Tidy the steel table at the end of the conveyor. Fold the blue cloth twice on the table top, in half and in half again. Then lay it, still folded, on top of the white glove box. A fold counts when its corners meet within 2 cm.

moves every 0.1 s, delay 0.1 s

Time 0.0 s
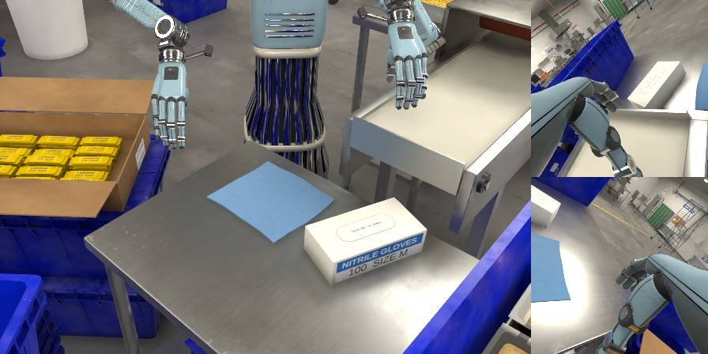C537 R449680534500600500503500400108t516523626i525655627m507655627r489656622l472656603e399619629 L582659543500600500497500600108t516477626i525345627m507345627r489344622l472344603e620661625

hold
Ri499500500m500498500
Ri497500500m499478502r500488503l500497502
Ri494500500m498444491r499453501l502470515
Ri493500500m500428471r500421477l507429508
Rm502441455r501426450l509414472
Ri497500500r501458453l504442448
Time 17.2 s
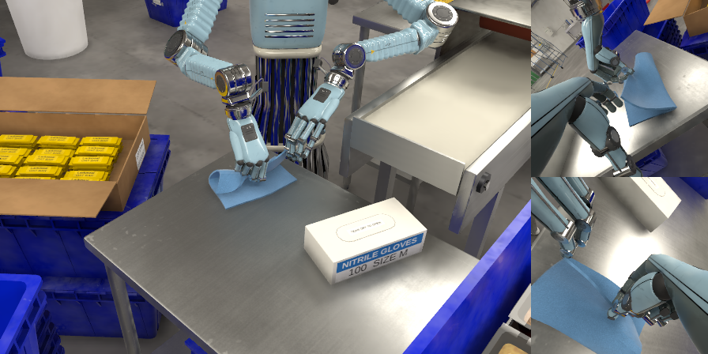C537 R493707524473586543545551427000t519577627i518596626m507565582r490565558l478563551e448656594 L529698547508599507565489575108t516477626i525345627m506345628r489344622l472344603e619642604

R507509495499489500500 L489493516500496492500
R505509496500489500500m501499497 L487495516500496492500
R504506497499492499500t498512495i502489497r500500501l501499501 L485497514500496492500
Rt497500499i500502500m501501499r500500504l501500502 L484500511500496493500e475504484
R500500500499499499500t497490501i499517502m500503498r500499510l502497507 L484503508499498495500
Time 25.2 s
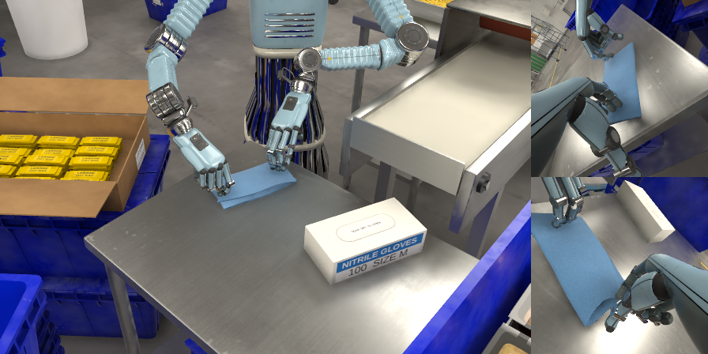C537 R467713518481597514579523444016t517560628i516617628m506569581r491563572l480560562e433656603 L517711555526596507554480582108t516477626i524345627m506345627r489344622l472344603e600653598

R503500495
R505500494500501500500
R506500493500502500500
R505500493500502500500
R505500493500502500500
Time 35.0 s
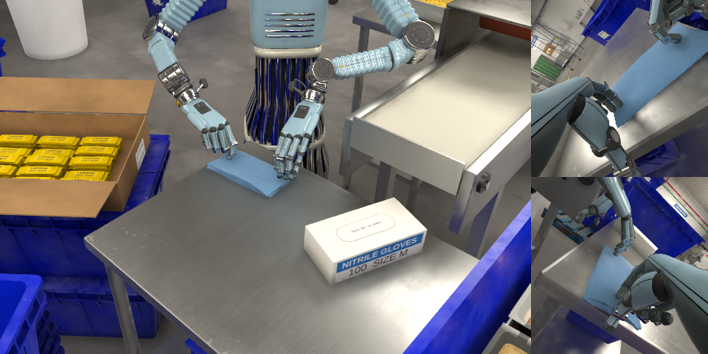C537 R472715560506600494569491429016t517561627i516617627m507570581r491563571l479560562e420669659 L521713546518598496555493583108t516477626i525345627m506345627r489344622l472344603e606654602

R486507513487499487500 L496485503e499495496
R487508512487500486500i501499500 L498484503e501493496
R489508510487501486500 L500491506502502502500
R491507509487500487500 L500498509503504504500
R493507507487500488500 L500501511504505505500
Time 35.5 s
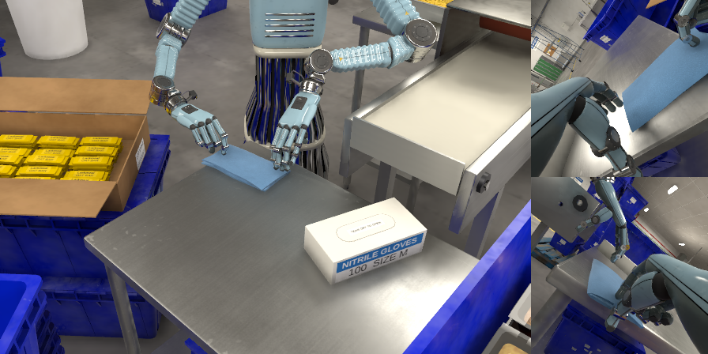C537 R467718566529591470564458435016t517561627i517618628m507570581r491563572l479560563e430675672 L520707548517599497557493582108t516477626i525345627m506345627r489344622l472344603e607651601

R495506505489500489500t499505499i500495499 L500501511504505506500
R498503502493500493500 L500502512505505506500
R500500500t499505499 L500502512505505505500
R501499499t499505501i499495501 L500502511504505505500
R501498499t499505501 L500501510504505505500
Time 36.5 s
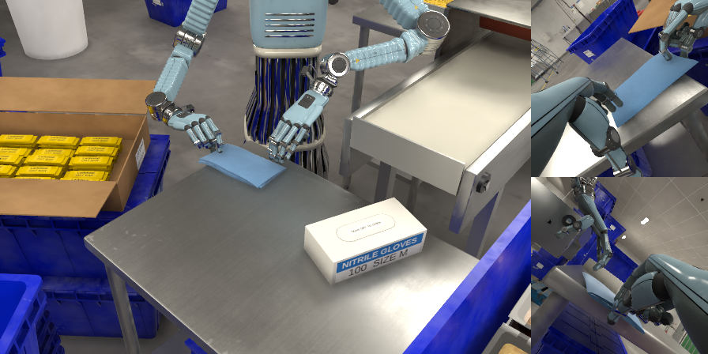C537 R466718566542579456556439444001t517571627i516608628m506569582r491563572l479560563e440681671 L519708557503600507569493572108t516477626i525345627m506345627r489344622l472344603e615648605

R502497499
R501498498
R501498498t498497501i500495499
hold
Ri500495499
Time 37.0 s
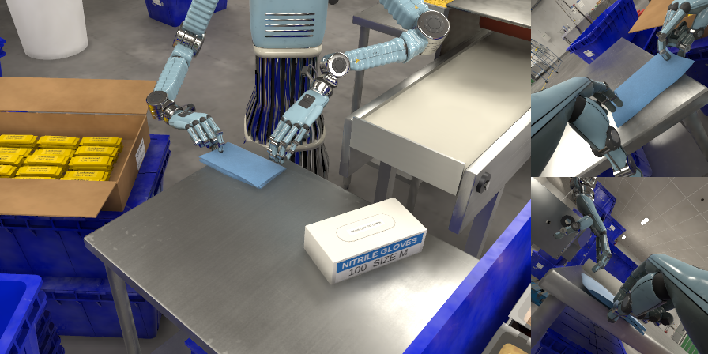C537 R467717565542579456556439444000t518573627i517606628m506568582r491563572l479560563e440680671 L519708557503600507569493572108t516477626i525345627m506345627r489344622l472344603e615648605

Ri501495500
hold
Ri501495500
Ri500495500
Ri500494499
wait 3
Ri501495500
Rt500504499i501496499
Rt500510497i502489497m500500497r500500497l501500497
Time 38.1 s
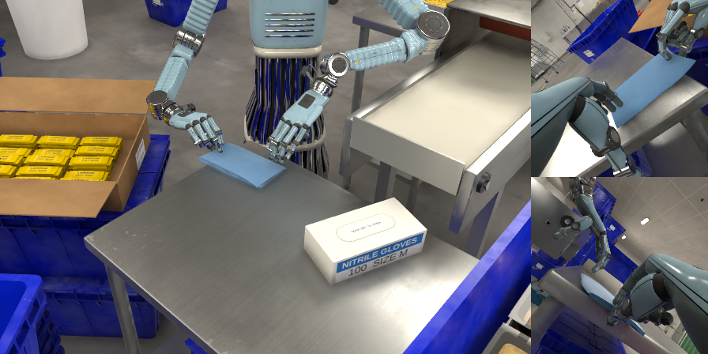C537 R467717565542579456556439444000t517569628i517602628m507568581r491563572l479560563e440681671 L519708557503600507569493572108t516477626i525345627m506345627r489344622l472344603e615648605

Rt501516494i503482494m501499496r500499496
Rt500518492i503479493l501500496
Rt500515493m501499496r500500496l501500496
Rm500499496r499500496
Rm500499496r499500496l501500497 L500500500
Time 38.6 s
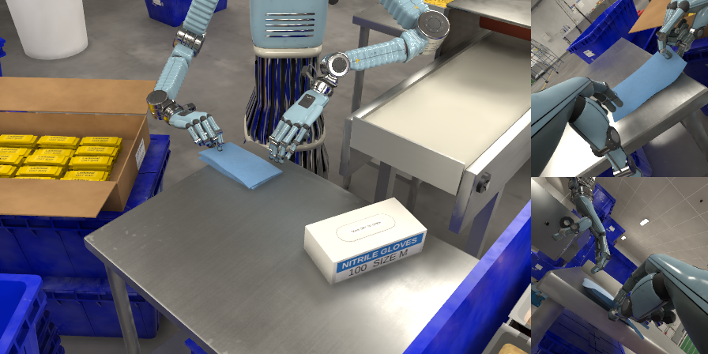C537 R467716565543579456556438444000t517575626i517600626m507568579r491562567l480560558e440680671 L519708557503600507569493572108t516477626i525345627m506345627r489344622l472344603e615648605

Rm500499496r499500496l500500497
R500503501m500499496r500500496l500500497 L500500499
R500501501502500501500m500499496r500500496l500500497 L498503497
R500499501503500502500m500499496r500501497l500501497 L496507495
R500497500505500505500m500499496 L496509495
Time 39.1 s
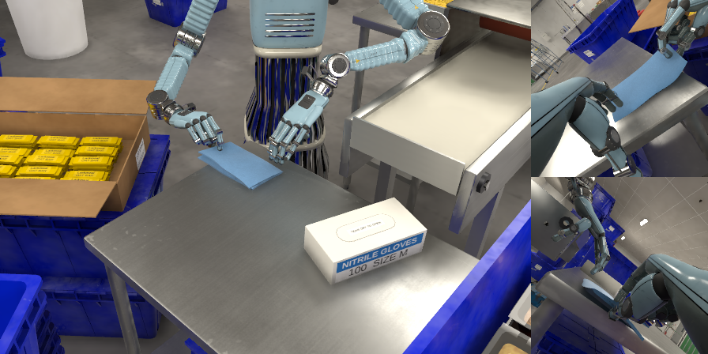C537 R467715565543579456555439444000t517576625i517600626m507569575r491562561l479561553e440680671 L519709557503600507569493572108t516477626i525345627m506345627r489344622l472344603e615648605

R501495499507500507500m500499496r499502499l500501498 L497510496
R502492498509499509500m500500496r499502499 L499510498
R504490496510497511500m500500496r499502499 L499508500
R507488494511497513500i503482495m500500496r500502499
R509486492512497513500t501512495i503482495m500500496
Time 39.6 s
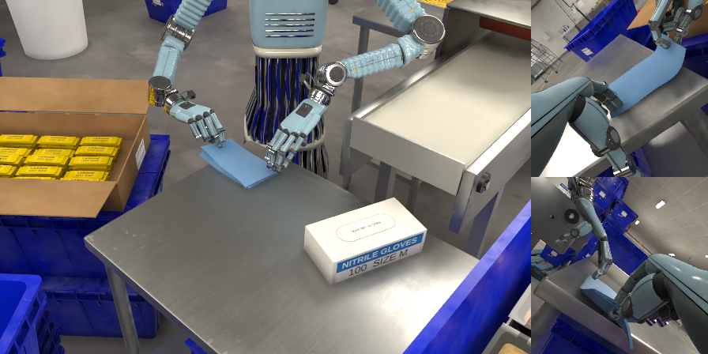C537 R468712564532589468564455438000t516576625i517598626m507569571r490564558l478562551e429674672 L517714555503600507569493572108t516477626i525345627m506345627r489344622l472344603e612651605

R510484491513497513500t501513495 Lm500500501
R512484489513497514500m500499497 L501501500
R514483487512498514500i503483495
R514484486511499514500
R516485485511500513500t500515495
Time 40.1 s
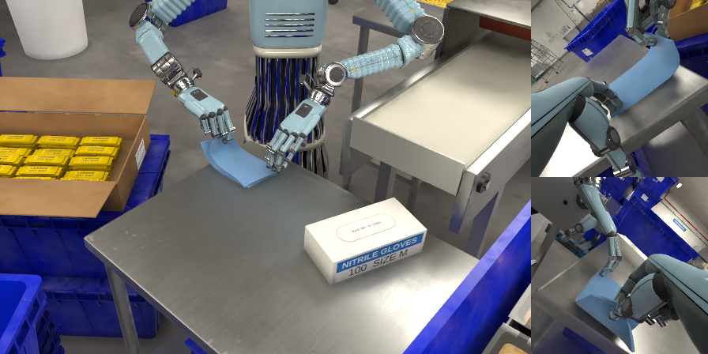C537 R473704560509599493574488434000t517576626i518596627m507570568r491565558l478562550e411659654 L517714555502600507569493572108t516477626i525345627m507344627r489344622l472344603e612651605

R518486482512500513500
R519488480512500514500i503483494
R521491478511500514500t501516494
R524496476511500513500
R525502475511500513500
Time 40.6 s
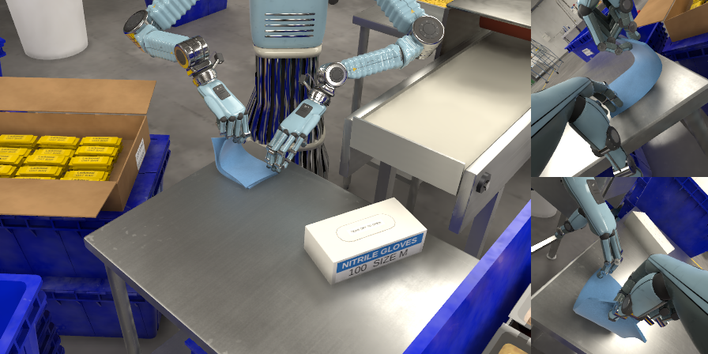C537 R482698551483597515573523435000t517575627i518595627m507570567r491565558l478562550e415655624 L517714555502600507569493572108t516477626i525345627m507344627r489344622l472344603e612651605

R525510476510500512500 Lm500501501
R524516478508500510500
R521520481506501507500
R517521483503503504500 Lm499502501
R513521487500505502500 L501498500
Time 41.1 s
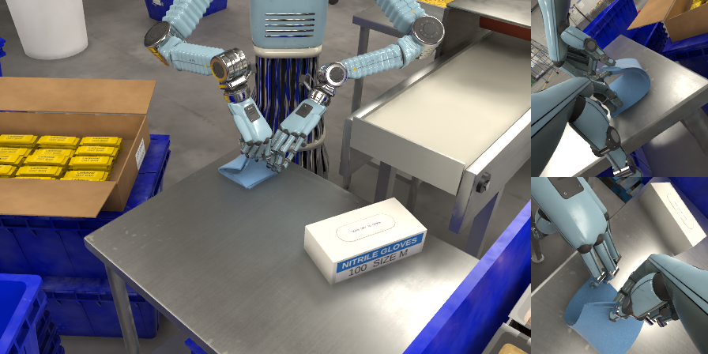C537 R494703539464587534565549442000t516575626i518596627m507570567r491565558l478562550e435653598 L517714555502600507569493572108t516477626i525345627m507344627r489344622l472344603e612651605

R510518490499505500500 L503494498
R505512495t501511496i502489495m501498502r500500502l501500502 L509490494
Rt500505498i500499498m500499504r499500505l501499504 L515487490m500500499
R500502501495500496500t500495502i499518499m500499508r500497510l502499510 L519484490m501499499
R500500501492500492500t501478502i498531498m500499513r500499510l501499506 L520482494
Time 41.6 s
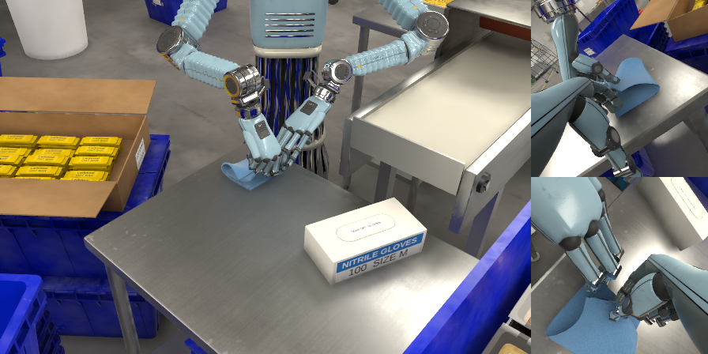C537 R498710534464585537560552439000t516576626i517599629m507570568r490564560l478562553e443654595 L521710552503600507569493572108t516477626i525345627m506346628r489344622l472344603e615647604

R500497500490500490500t501474501i500531497 L518481501
R501492499490500490500t500479498i500518498m500499506r500500503l501500502 L515481507e516482505
R502486499491500491500t500490499i501502500m500500502r500500502l501500502 L508487508499499499500e509490504
R500482500491500491500t499495499i500496501r500500502l501500502 L500493505497498498500
R493484507492500491500t500502499i500496501l501500502 L496496503496498498500
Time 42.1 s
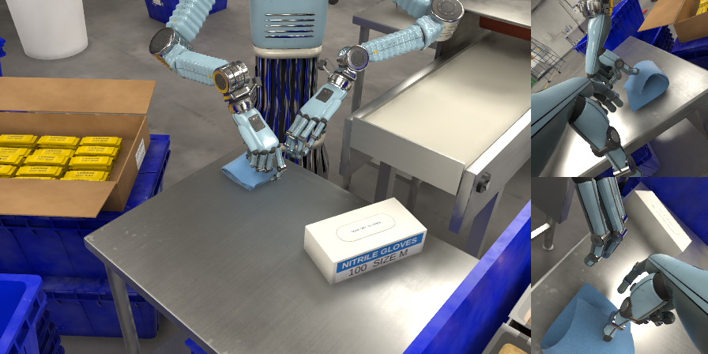C537 R499707533477595523566532432036t516548629i516632626m507569581r491563571l479561560e436658603 L530701553503600506568493573108t516477626i525345627m507345627r489344622l472344603e623638607

R484490516493500493500 L496497504496499497500
R481494520494500494500 L496496504496499497500
R481496521495500494500 L496495503496498497500
R481498520496500495500 L496496503496498498500
R482500519497500497500 L496496504496499498500
